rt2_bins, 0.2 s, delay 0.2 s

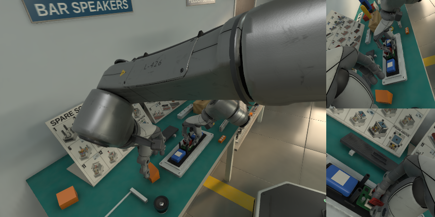R 577 198 56, 4 5 -100, 99 -16 4, 9, tips 16 38 134, 25 62 135, 7 63 135, -11 47 60. L 566 486 218, 0 0 -100, -21 98 0, 66, tips 12 -10 134, 26 -92 135, 7 -92 135, -11 -44 71. Base. Camera 347 744 565, 48 -73 -49, -86 -49 -11

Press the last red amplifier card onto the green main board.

0 128 128 130 128 128 128 235 128 128 128 128 128 128 128 128 128 128 128 128 128 128 128 128 128 128 92 128 128 128 128 128 128 128 128 128 128 128 128 128 128 128
